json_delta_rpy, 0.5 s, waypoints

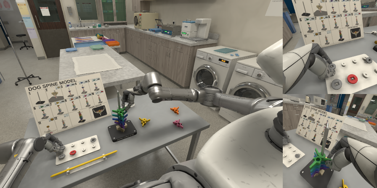R 638 91 920, -5 37 -93, 97 23 4, 0, tips 17 40 133, 18 62 135, 7 48 68, -11 46 60. L 636 454 785, 2 -50 -87, -100 -4 0, 11, tips 15 -30 134, 17 -67 135, 7 -47 79, -11 -44 70. Base. Camera 20 287 1394, 77 -37 -51, -43 -90 0

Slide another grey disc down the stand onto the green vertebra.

{"right": {"position": {"x": -0.2, "y": 0.2, "z": 0.2}, "grip": 0.09, "thumb": {"thumb_x": -1.2, "thumb_y": -7.3, "thumb_z": 1.0}, "index": {"index_x": -1.5, "index_y": 6.2, "index_z": 0.0}, "middle": {"middle_x": 0.0, "middle_y": -1.1, "middle_z": 6.9}, "ring": {"ring_x": 0.1, "ring_y": -2.4, "ring_z": 10.7}}, "left": {"position": {"x": -0.1, "y": 0.0, "z": 0.0}, "grip": 0.00, "thumb": {"thumb_x": 0.5, "thumb_y": -5.5, "thumb_z": -0.8}, "index": {"index_x": 0.0, "index_y": 3.3, "index_z": -0.6}, "middle": {"middle_x": 0.0, "middle_y": 0.1, "middle_z": -2.6}, "ring": {"ring_x": 0.0, "ring_y": -0.5, "ring_z": -2.2}}, "base": {"forward": 0.0, "left": 0.1, "turn_left": 0.0}}
